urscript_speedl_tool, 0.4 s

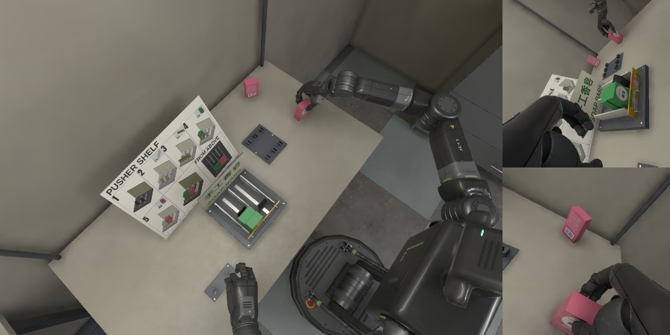R 216 918 637, -10 99 -10, -64 1 77, 24, tips 15 27 124, 24 66 125, 6 66 125, -10 40 63, -21 39 57. L -29 804 -17, -29 90 31, -10 30 -95, 39, tips 15 -19 124, 24 -74 125, 6 -74 125, -10 -40 66, -21 -39 60. Base. Camera 995, 0 93 37, 100 0 0

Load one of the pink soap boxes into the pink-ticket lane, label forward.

speedl(in_tool([0.025, -0.012, -0.040, 0.00, 0.00, 0.00]), a=5) # right
rq_move(231) # right
set_thumb([0.000, 0.000, 0.000]) # right
set_index([-0.003, -0.005, -0.001]) # right
set_middle([-0.001, -0.003, -0.001]) # right
set_ring([0.000, -0.001, -0.009]) # right
set_little([-0.001, 0.000, -0.007]) # right
speedl(in_tool([0.000, -0.001, 0.001, 0.00, 0.00, 0.00]), a=5) # left
rq_move(150) # left
set_thumb([0.000, 0.000, 0.000]) # left
set_index([0.000, 0.000, 0.000]) # left
set_middle([0.000, 0.000, 0.000]) # left
set_ring([0.000, 0.000, 0.000]) # left
set_little([0.000, 0.000, 0.000]) # left
set_base([0.000, 0.000, 0.000])
